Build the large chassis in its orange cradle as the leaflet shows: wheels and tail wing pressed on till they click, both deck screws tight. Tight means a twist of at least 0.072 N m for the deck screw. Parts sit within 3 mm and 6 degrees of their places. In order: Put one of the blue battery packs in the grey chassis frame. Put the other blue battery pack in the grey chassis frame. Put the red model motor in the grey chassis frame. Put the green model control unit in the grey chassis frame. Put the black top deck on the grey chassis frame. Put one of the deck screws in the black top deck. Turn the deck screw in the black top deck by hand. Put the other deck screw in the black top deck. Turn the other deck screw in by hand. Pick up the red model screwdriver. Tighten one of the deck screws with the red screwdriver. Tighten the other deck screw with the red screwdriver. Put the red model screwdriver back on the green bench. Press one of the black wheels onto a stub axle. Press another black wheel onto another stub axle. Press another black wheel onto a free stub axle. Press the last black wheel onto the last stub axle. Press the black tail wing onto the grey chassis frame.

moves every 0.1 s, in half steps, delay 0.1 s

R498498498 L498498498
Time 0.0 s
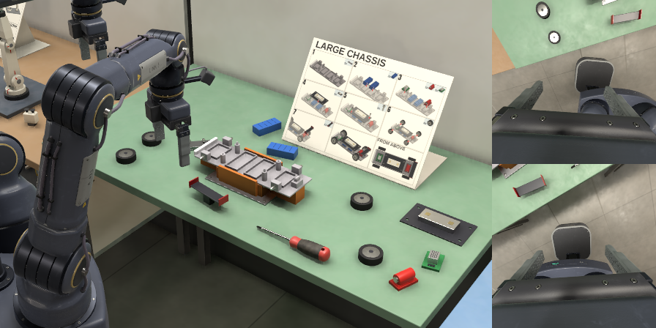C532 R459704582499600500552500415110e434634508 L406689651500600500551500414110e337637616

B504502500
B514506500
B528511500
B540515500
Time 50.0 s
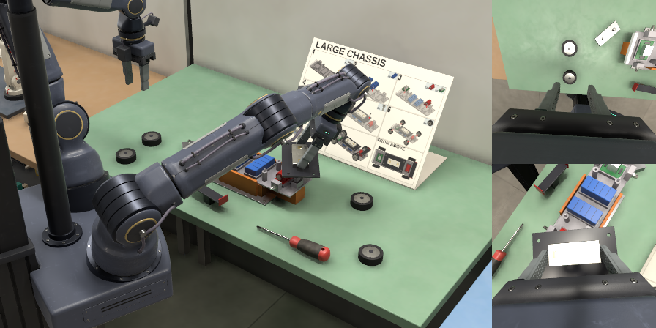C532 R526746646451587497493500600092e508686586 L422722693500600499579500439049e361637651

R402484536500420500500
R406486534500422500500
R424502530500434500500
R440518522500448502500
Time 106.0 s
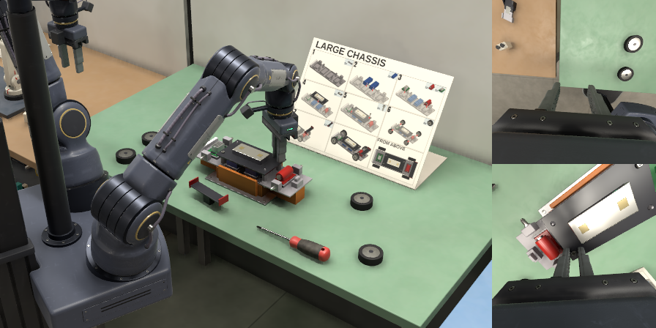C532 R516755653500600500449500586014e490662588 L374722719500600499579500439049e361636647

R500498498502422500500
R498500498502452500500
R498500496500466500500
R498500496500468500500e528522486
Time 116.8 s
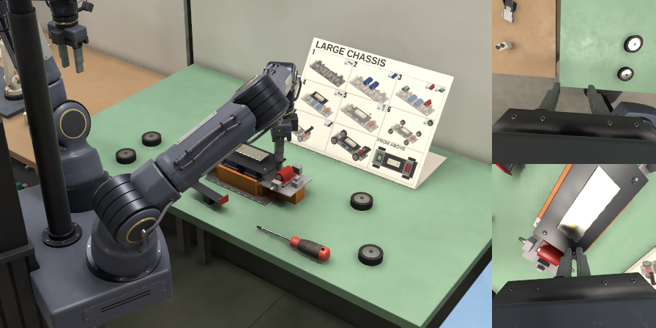C532 R516755653500600500502500600008e504673579 L374722719500600499579500439049e360637647

R500498496500610500500e488488510
R500498496498610500500
R500498496498608500500
R500498496500610500500
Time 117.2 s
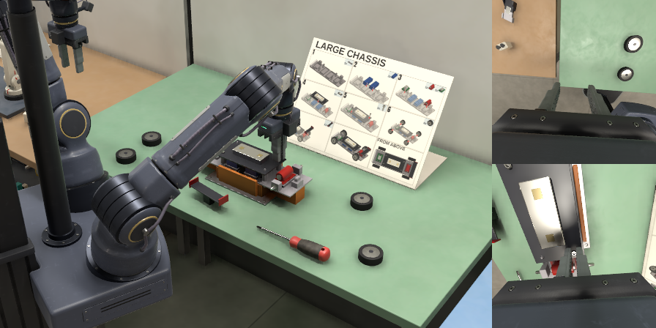C532 R516755654501600500574500567008e501669581 L374722719500600499579500439049e360636647

R500498496500612500500
R500498496500610500500
R500498496500610500500
R500498496500610500500
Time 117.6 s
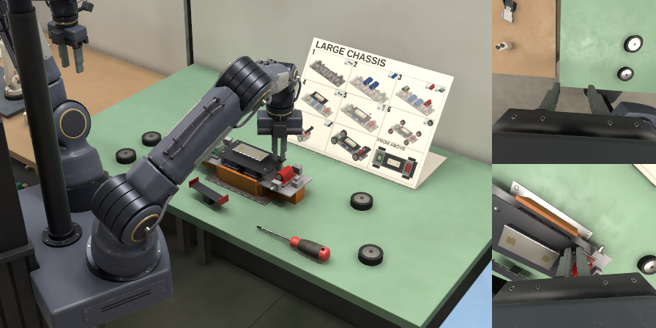C532 R516755654500600500598500482008e495665584 L374722719500600499579500439049e360636647

R500498496498610500500
R498498496498608500500
R498498496500610500500
R498498496500610500500e482492512
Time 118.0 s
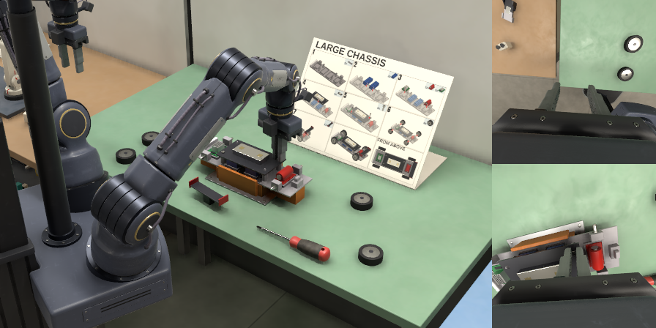C532 R516755654499600499562500421008e491663587 L374722719500600499579500439049e360636647

R500498496500610500500
R500498498500608500500
R500498498500608500500
R500498498500610498500
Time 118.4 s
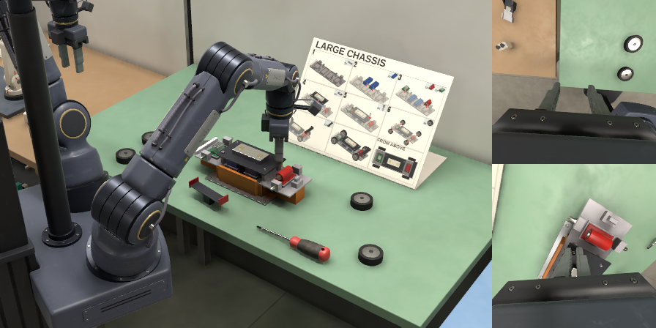C532 R517755654499600500484500401008e486661590 L374722719500600499579500439049e360637646

R500498498500612498500
R500498498500610500500
R500498498500608500500
R500498498500608500500
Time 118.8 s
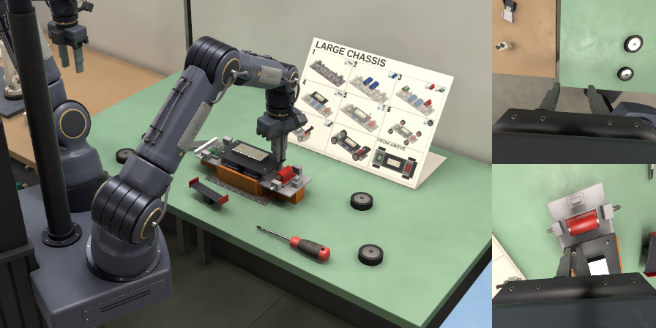C532 R517755654499600501416500445008e480659594 L374722719500600499579500439049e360637647

R500498498500608498500
R500498498500608498500
R500498498500604500514
R500498498500566500506e474504520
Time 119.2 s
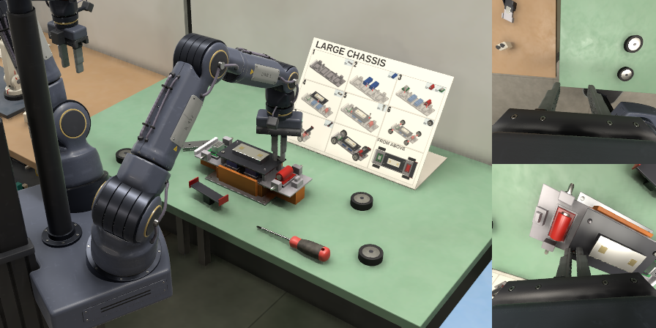C532 R517755653500600501403500523008e474659599 L374722719500600499579500439049e360637647

hold
hold
hold
R500498496500500500500
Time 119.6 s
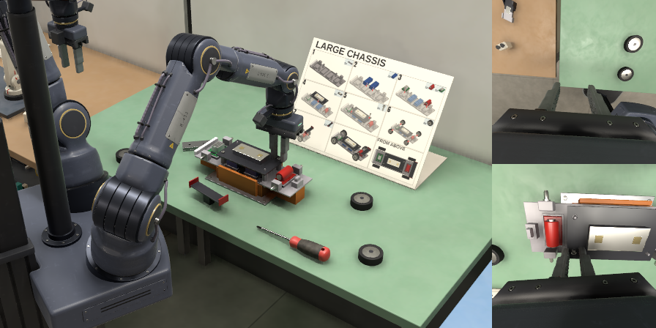C532 R517755653500600501413500550014e470659601 L374722719500600499579500439049e360637647

hold
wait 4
R498500498500454500500
R498500496500408500500
R500498496500392500500
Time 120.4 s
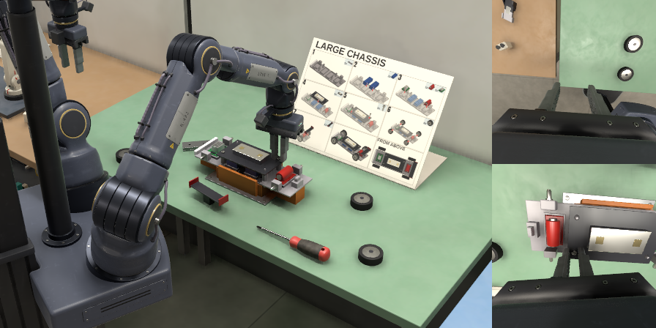C532 R517755653500600500404500528014e473659599 L374722719500600499579500439049e360637647

R500498498500392500500
R498498498500388500500
R498498498502388500500
R500498498502390500500
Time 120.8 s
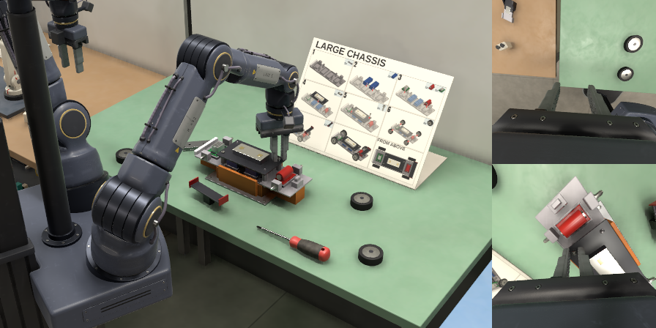C532 R517755654500600500413500450014e478659595 L374722719500600499579500439049e360637647

R500500498500390500500
R498500498500390500500
R498498496500390500500
R500498496500392500500
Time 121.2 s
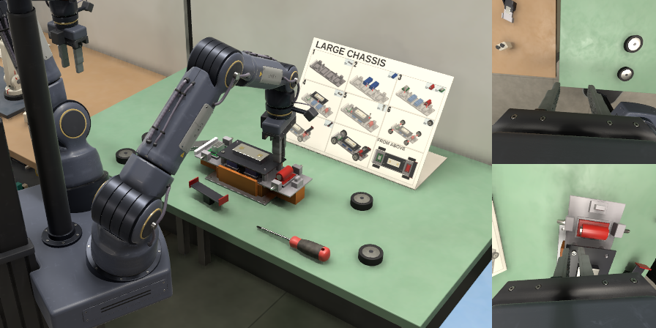C532 R517755654500600500469500405014e483660592 L374722719500600499579500439049e360637647

R500498498500392500500
R500498498500390500500
R498498496500390500500
R500500496500392500500
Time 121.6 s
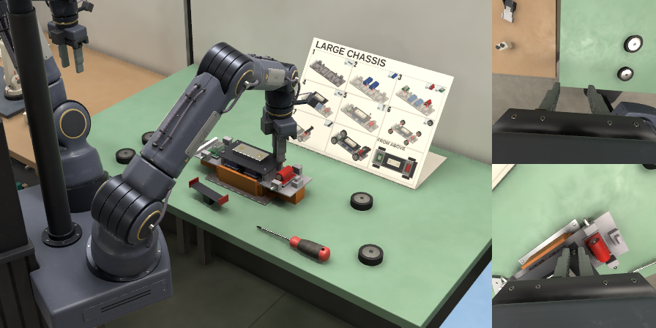C532 R516755654500600500548500412014e488661589 L374722719500600499579500439049e360637647

R500500498500390500500
R500500498500390500500e528518486
R498498498500390500500
R498498496500390500500
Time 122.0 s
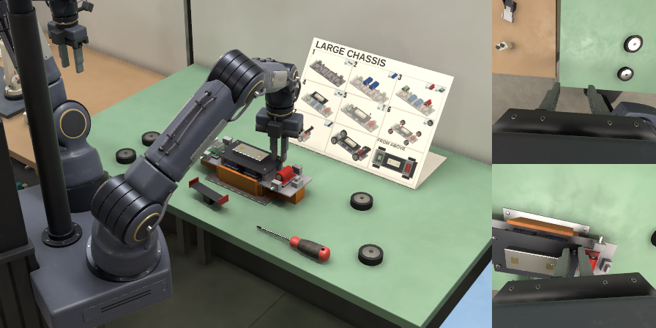C532 R516755654500600499597500476014e494664585 L374722719500600499579500439049e360637647

R498498498500388500500
R500500498500392500500
R500500498500390500500
R500498498500390500500
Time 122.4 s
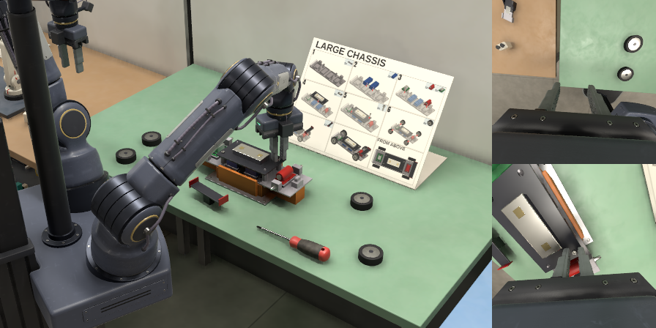C532 R516755654500600499584500554014e498667583 L374722719500600499579500439049e360637647

R500498496500390500500
R500500496500392500500
R498500498502390500500e522522488
R498498498502390500500
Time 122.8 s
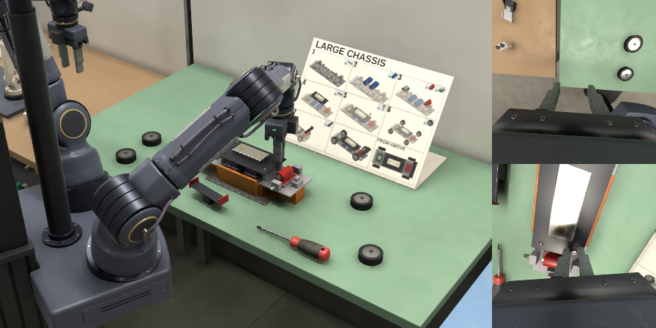C532 R516755653501600500518500598014e502671581 L374722719500600499579500439049e360637647

R500498498500388500500
R500498498500388500500
R500500498500390500500
R500498496500390500500
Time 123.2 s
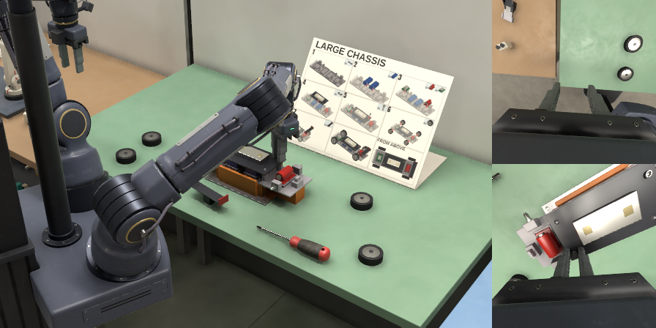C532 R516755653500600500439500580014e506675579 L374722719500600499579500439049e360637647

R500498496500396500500e520528490
R500498498502436500500
R500500498502478500500
R498498498500496500500
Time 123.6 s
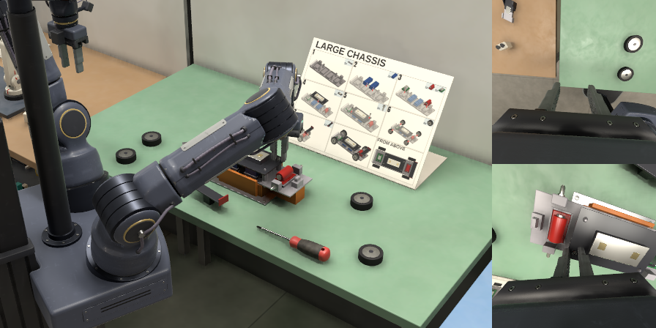C532 R517755653500600501403500524014e509680577 L374722719500600499579500439049e361636647

R498498498500500500486
hold
hold
hold
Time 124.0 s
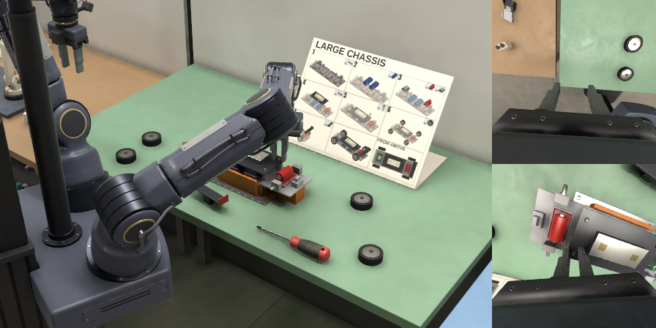C532 R517755653500600501402500522014e509680577 L374722719500600499579500439049e361636647

hold
hold
hold
hold
R500500498500546500500
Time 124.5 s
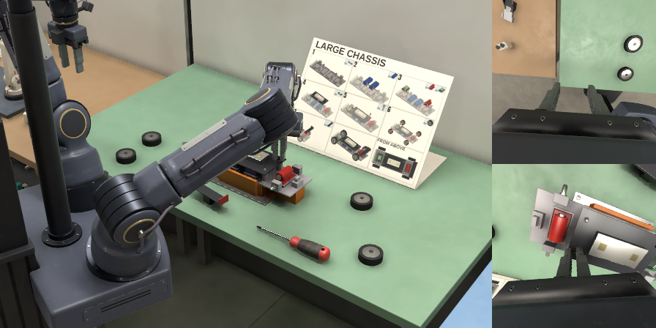C532 R517755653500600501403500522008e509680577 L374722719500600499579500439049e361636647

R500500498500592500500
R500498498500608500500e490486506
R500498496500610500500
R500498496500612500500
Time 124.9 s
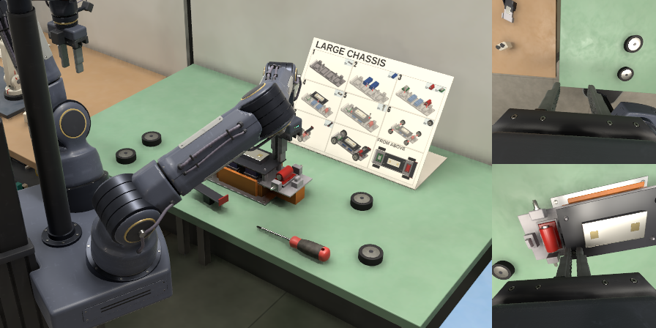C532 R516755653500600501435499576008e507677578 L374722719500600499579500439049e361636647

R500498496500610498500
R500498496498612498500
R500498496498612500500
R500498496500610500500
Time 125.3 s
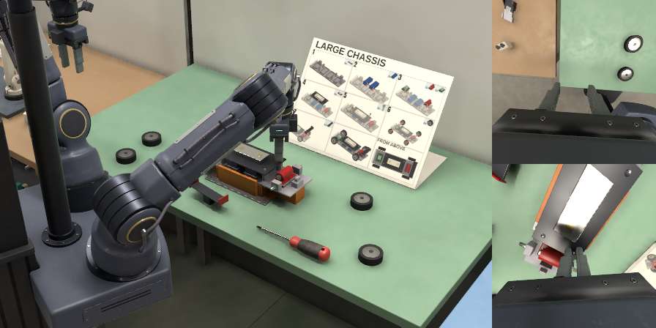C532 R516755653501600500512500599008e504673579 L374722719500600499579500439049e361636647

R500498496500612500500e486486508
R500498496500612500500
R500498496500610500500
R500498496498608500500
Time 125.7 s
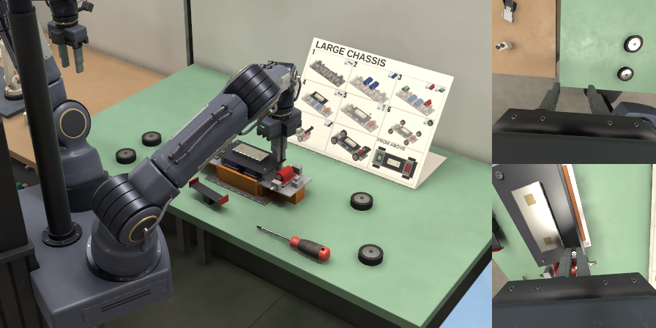C532 R516755654500600500581500558008e500669581 L374722719500600499579500439049e360636647

R500498496498610500500
R500498496500610500500
R500498496500610500500
R500498496500612500500
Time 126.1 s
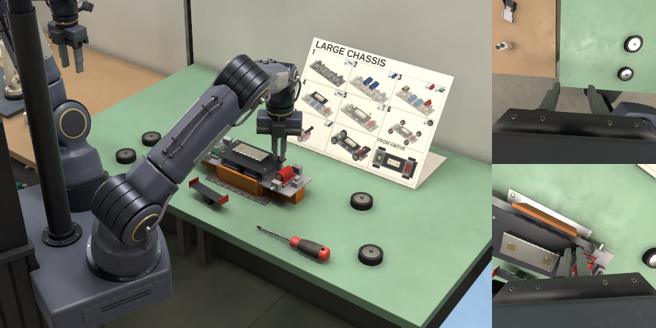C532 R516755654500600500598500480008e496666584 L374722719500600499579500439049e361636647

R498498496498610500500e482490512
R498498496498610500500
R500498496500608500500
R500498496500610500500
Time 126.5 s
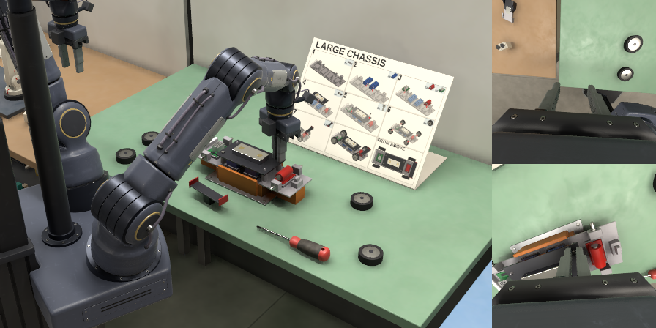C532 R516755654499600499552500415008e491663587 L374722719500600499579500439049e361636647

R500498496500610500500
R500498496500610498500
R500498498500612498500
R500498498500610500500
